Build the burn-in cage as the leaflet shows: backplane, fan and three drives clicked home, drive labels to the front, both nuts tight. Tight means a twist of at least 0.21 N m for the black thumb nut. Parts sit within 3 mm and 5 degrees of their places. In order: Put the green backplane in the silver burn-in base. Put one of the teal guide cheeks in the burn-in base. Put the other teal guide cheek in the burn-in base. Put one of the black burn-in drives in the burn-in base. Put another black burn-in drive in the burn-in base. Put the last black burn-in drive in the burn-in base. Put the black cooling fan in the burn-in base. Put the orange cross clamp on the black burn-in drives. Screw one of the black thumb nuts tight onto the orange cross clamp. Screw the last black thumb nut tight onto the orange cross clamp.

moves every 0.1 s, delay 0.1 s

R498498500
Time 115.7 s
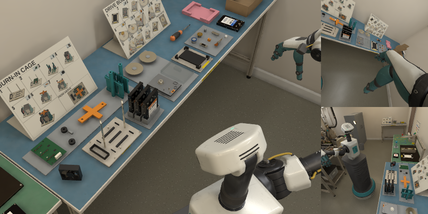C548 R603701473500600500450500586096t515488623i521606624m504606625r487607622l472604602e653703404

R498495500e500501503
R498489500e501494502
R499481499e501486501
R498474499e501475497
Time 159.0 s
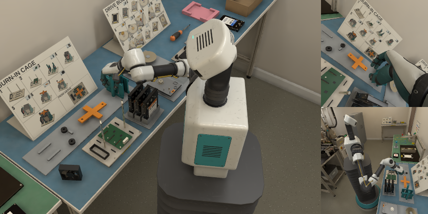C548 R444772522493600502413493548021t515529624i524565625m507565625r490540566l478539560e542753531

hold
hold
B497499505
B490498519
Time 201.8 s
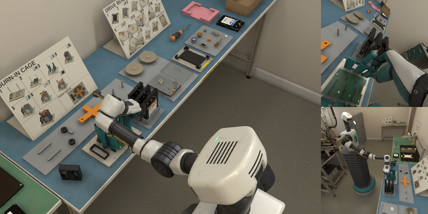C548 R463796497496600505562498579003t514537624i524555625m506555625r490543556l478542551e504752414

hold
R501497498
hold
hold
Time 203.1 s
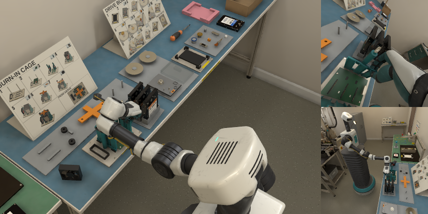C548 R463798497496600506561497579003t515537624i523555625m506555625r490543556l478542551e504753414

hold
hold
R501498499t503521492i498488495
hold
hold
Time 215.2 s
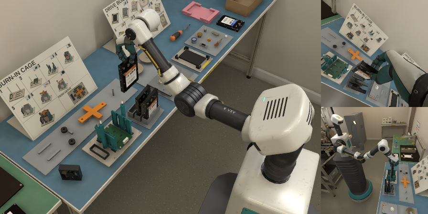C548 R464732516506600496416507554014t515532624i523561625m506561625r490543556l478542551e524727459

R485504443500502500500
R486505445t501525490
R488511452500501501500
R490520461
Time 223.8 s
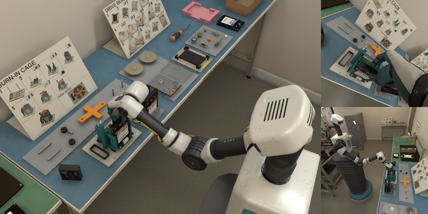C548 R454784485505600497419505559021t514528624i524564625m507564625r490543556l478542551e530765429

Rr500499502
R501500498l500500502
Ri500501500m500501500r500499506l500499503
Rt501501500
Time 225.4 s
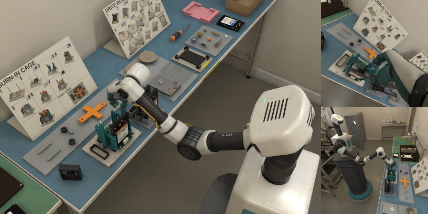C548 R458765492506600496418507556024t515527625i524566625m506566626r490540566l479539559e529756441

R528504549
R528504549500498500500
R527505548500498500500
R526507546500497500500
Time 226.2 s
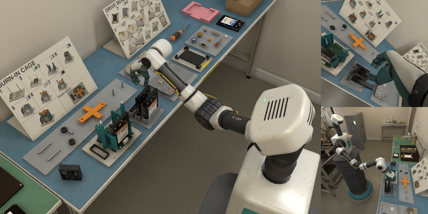C548 R477772528507600495414508551024t515527625i524566625m506566626r490540566l479539559e544749462

R500512497
R500504497
R500500498
hold
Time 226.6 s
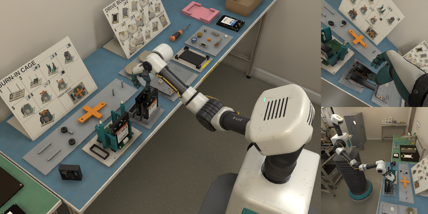C548 R477779528507600495414509550024t515527625i524566625m506566626r490540566l479539559e545751461

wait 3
R501498498
R501499498
R501501498
R500503499
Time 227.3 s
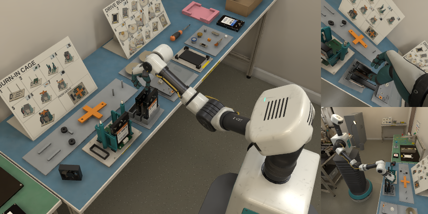C548 R477779528507600495414508550024t515527625i524566625m506566626r490540566l479539559e545751461

R500507498501500499500
R500510498
R501513498
R501512499500501500500t500505500i500496500m500494500
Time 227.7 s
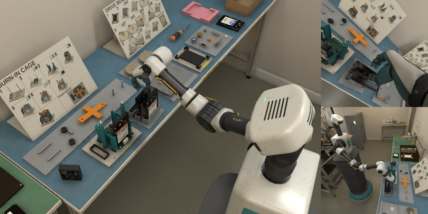C548 R477783528508600496414509550024t515527625i524566625m506566626r490540566l479539559e545752460

R501509498
R501506498t500505500i500495500m500494500
Rt500499499i500495500m500500499
Rt500507498i499498499m500496498
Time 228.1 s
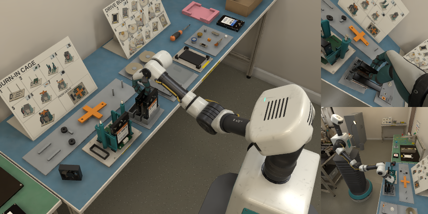C548 R477787528508600496414509551018t515530625i524562625m506562626r490540566l479539559e545753460

Rt502518494i499494497m500492496r500500497l500501498
Rt503528490i498490496m500488495l501500497
Rt503529489i498487496m499486494r500500497l501501497
Rm499486494r500500497l501501498
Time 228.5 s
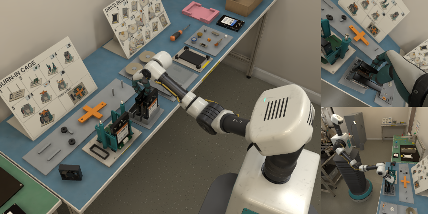C548 R477787528508600496414509551015t515531624i524561625m506561625r490540564l479539558e545753460

Rr500500497l500500498
R500496499r500500497l500500498
R501491499i498488495r500500497l500500498
R500483499
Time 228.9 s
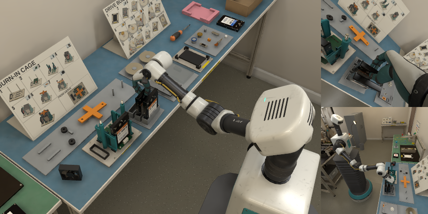C548 R477787528508600495414509551014t515532624i524561625m506561625r490540560l479540554e545753460

R500472499r500501497l500501498
R500464498
R501457498
R501451498r499501499l500501499
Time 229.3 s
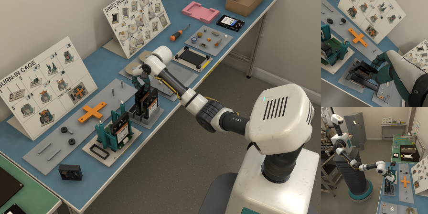C548 R477779528508600496414509551014t515532624i524561625m506561625r490541557l479541552e545751461

R500446498500501500500
R500442498
R500441498500501501500r500501499l500500499
R499443496
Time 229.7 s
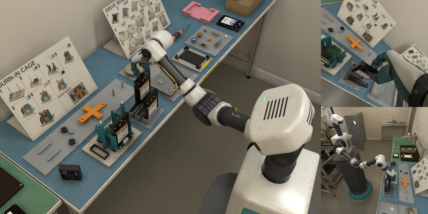C548 R477756528508600496415509552014t515532624i524561625m506561625r490542557l478542551e539741465

R495447491501501500500
R489457483501502500500
R481468474
R474478466
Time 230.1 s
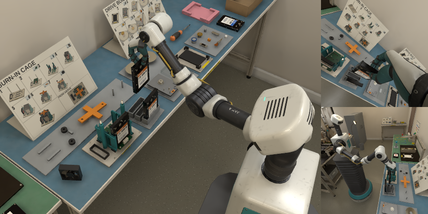C548 R474738524507600497416507554014t515532624i524561625m506561625r490542556l478542551e531733463

R468485459500501500500
R466489456
R465491454500501501500
R467493457
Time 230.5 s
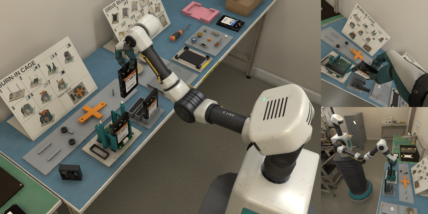C548 R462733511506600496417507555014t515532624i524561625m506561625r490542556l478542551e522732455

R469497459500501500500
R475506466501502500500
R482518475
R489533484500501501500
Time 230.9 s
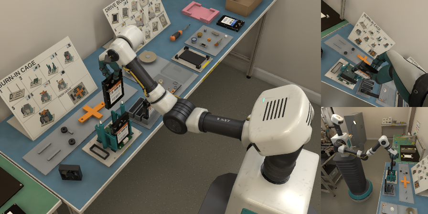C548 R449733495506600497418507556014t515532624i524561625m506561625r490542556l478542551e514732443

R496543492500501501500
R500546497
R501540498
R501528498
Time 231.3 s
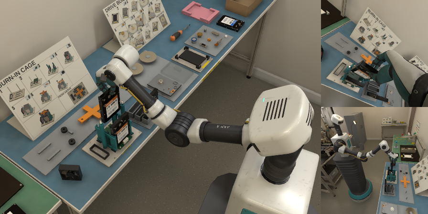C548 R446750491505600497418506557014t515532624i524562625m506561625r490542556l478542551e516743438

R500516497500501500500
R500505498
R501500498
R501499499
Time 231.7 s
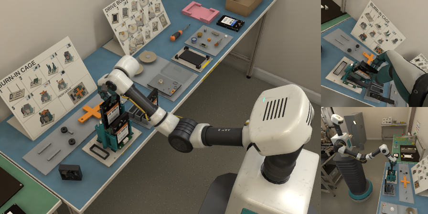C548 R446759491505600497419506558014t515532624i524562625m506561625r490542556l478542551e519748436

hold
hold
hold
hold
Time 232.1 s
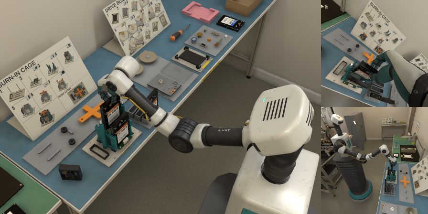C548 R446760491505600497419506558014t515532624i524562625m506561625r490542556l478542551e519748436

hold
hold
hold
R501496498
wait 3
R503497496502500503500
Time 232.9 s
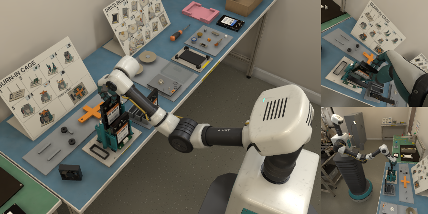C548 R446760491505600497419506558014t515532624i524562625m506561625r490542556l478542551e519748436

R507497495503500506500
R512498492504500510500
R515497491506500513500
R516499491506500513500
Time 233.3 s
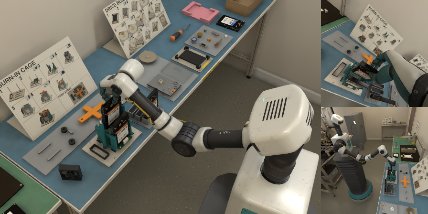C548 R448760490497600500419497558014t515532624i524562625m506561625r490542556l478542551e523754434

R513499492505500511500
R508500495
R503500499501500502500
R502500501501500500500
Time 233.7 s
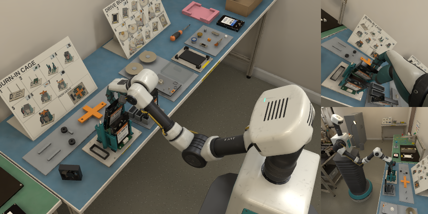C548 R453761487482598507420482557014t515532624i524562625m506561625r490542556l478542551e531764431

R501500500502500499500
R500499496504500497500
R498499493505500496500
R500498492503500497500
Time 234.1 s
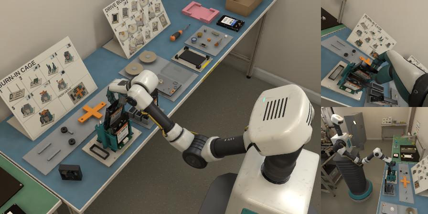C548 R453762488485598511420482557014t515532624i524562625m506562626r490542556l478542551e530765429

R501498493501501497500
R500498497498500496500
R496498501495500494500
R490498507493500491500
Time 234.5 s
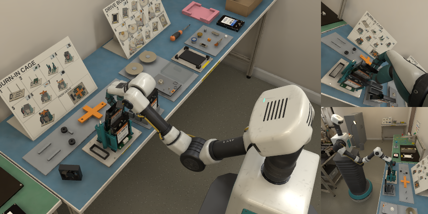C548 R453762486490599511419485557014t515532624i524562625m506561625r490542556l478542551e529764428

R485499510491500489500
R485499510492500490500
R488498508493500492500
R494497503
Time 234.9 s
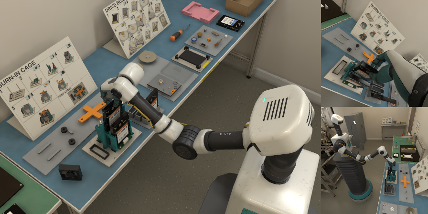C548 R447763490505600499418505558014t515532624i524561625m506561625r490542556l478542551e520750435

hold
R501496498500500500500
R501496498
hold
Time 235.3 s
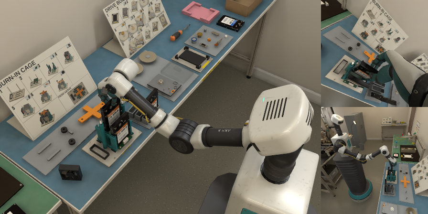C548 R446763491507600496418508557014t515532624i524562625m506561625r490542556l478542551e519749436

R501501498501500500500
R501508499501500501500
R501518498501500502500
R501526499
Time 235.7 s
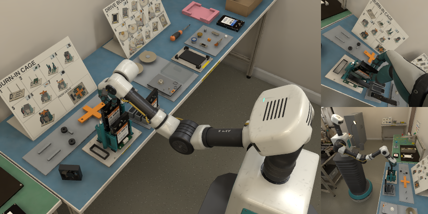C548 R446766491506600497418507557014t515532624i524562625m506561625r490542556l478542551e521751435

R501532498
R501531499
R501525498
R501516498
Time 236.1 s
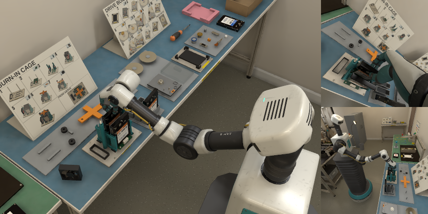C548 R447778491505600497418506557014t515532624i524562625m506561625r490542556l478542551e523756434

R500508498
R500503499
R501500499
hold
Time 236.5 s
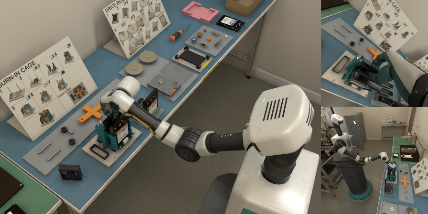C548 R446784491505600497418506557014t515532624i524561625m506561625r490542556l478542551e525757433

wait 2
R501501499
R501503499
R501506498
R501510498
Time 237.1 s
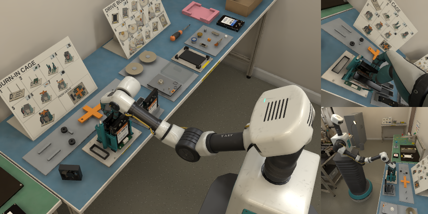C548 R446784491505600498418505558014t515532624i523561625m506561625r490542556l478542551e525757433

R501513498
R501515499500500499500
R502516499
R502517498
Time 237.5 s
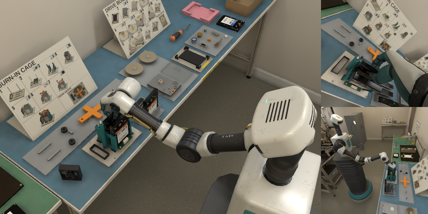C548 R446785491504600499418504558014t515532624i523561624m506561625r490542556l478542551e525758433

hold
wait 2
R502512498
R502508498
R501502499
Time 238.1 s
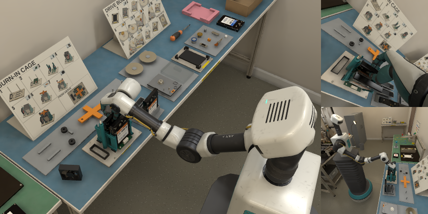C548 R446785491504600499418504558014t515531624i523560624m506560624r490542556l478542551e525758433

R501497498
R502494498
R502493498
hold
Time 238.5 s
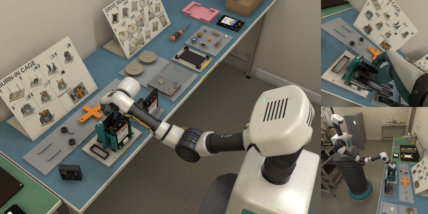C548 R446784491505600498418506558014t515531624i523561624m506561625r490542556l478542551e525758433

hold
hold
R501496499t501515495i499494498m500493497
R501497499t500499500i500499500m500499500
Rt500498500i500502500m500502500
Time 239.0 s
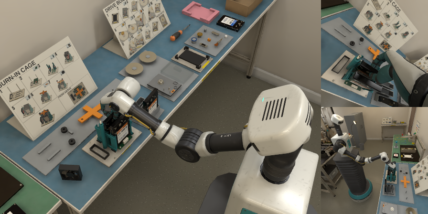C548 R446784491505600498418505557015t515531624i524562625m506561625r490542556l478542551e525758433

R501498499t500497500i500502500m500502500
hold
Rt500499500
hold
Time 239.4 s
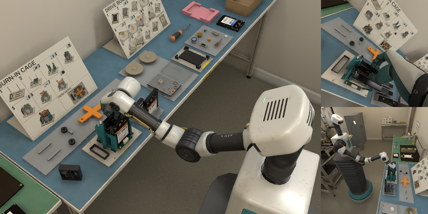C548 R447784491505600498418506558020t515529624i524564625m506564625r490542556l478542551e525758433

R500494498
R500488498
R500475498t500498500i500502500m500502500
R501461498i500501500r500499502l500499501
R505454502499499500500r500499504l500499504
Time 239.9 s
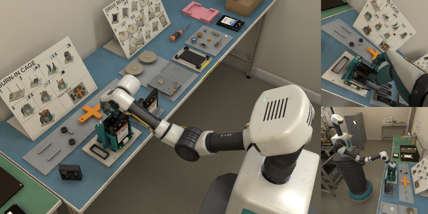C548 R446780491505600498418505558021t515528624i524564625m506564625r490542556l478542551e524756433

R512459508499498499500l501498506
R524472518499498499500i500501500r500499506
R536488528500498499500t500501500l500500502
R543500534500498499500r500499505l500500502
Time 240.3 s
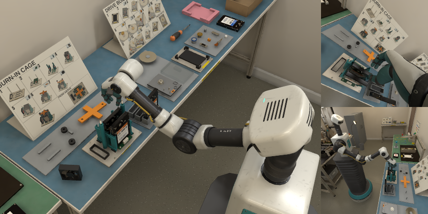C548 R453764496506600497417507556024t515527624i524566625m506566625r490541562l478539556e526752442

R546504536499498499500r500500502l501499502
R546504535499498500500r500500502l501499503
R546504535499498500500
R544507534500498499500
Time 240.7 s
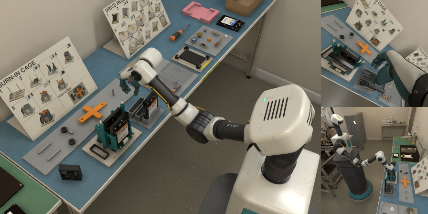C548 R472766511507600496416508553023t515528624i524566625m506566625r490540565l479539559e542755456

R541511531500498499500
R530517522
R515522510499499500500
R503521501
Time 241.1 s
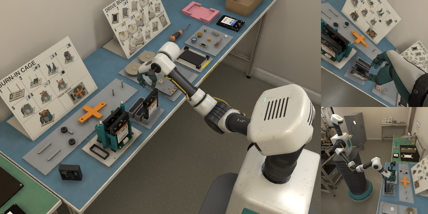C548 R486773523508600496414509551023t515528624i524566625m506566625r490540566l479539560e556756463

R499514498
R500505498
hold
R501498499
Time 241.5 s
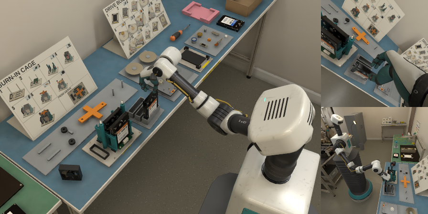C548 R486778523508600495414509551023t515528624i524566625m506566625r490540566l479539560e556757462

hold
hold
hold
R500501498
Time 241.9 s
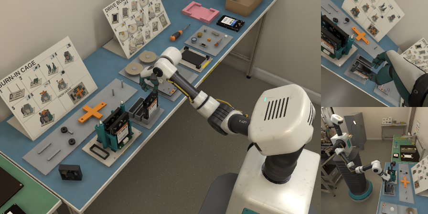C548 R486778523508600495414509551023t515528624i524566625m506566625r490540566l479539560e556757462

R500505499
R500509499
R500512499
R500513498
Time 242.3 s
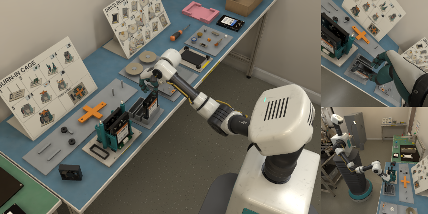C548 R486781523508600495414509551023t515528624i524566625m506566625r490540566l479539560e556757461

R500513498t500505500i500497500m500495500
R500510499
R501506499t499500500i500497500m500495500
R501502499t500499500i500496501m500501500
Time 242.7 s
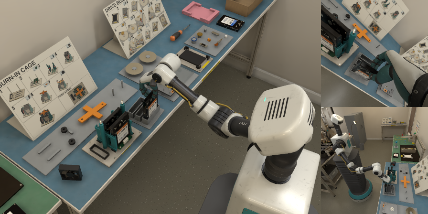C548 R486787523508600495414509551018t515530625i524564625m506563626r490540566l479539560e557759460

Rm500501500
Ri500495500
Rt500507499i500497499m500497499
Rt501518495i499492497m499492497r500500498l500501498
Rt503527490i498488495m499487495r500500497l501500497
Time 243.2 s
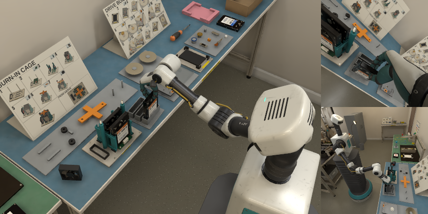C548 R486787523508600495414509551017t515529625i524561626m506562625r490540566l479539560e557759460

Rt503529488i497485494m499487494l501500497
R500494498i497485494m500487494r500500497l501501497
R500489498t503528489r500500497l501500498
R500480498l500500498
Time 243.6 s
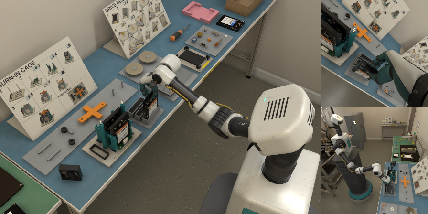C548 R486787523508600495414509551014t515531624i524561626m506561625r490540563l479539556e557759460

R501471499r500500497l500500498
R501462498
R501456498r500501497l500501498
R500449498501501500500
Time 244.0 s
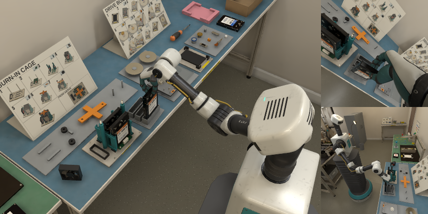C548 R486778523508600496414509551014t515531624i524561625m507561625r490540559l479540554e556757462

R500444498
R500441498500501501500r500501499l500501499
R500439498500501501500
R497442496
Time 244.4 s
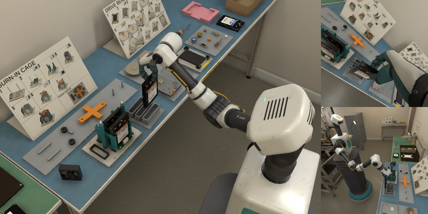C548 R486757523507600496415508552014t515531624i524560625m507561625r490541557l479541552e551749466

R490450492500501500500r499501499l500501499
R479461486500502500500
R467472479
R458482474501501500500
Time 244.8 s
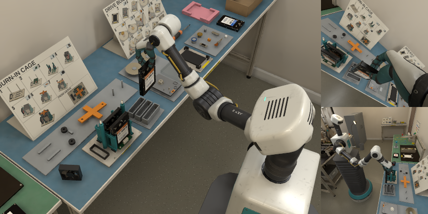C548 R480737520506600496416507554014t515531624i524560625m507561625r490542556l478542551e535737464

R453488471
R451490469501501501500
R451491469
R452492470501501501500
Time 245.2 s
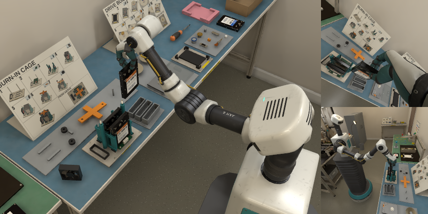C548 R460733509506600496417507555014t515531624i524560625m507561625r490542556l478542551e519731452

R454495472
R460503475501502501500
R469514480
R481529487
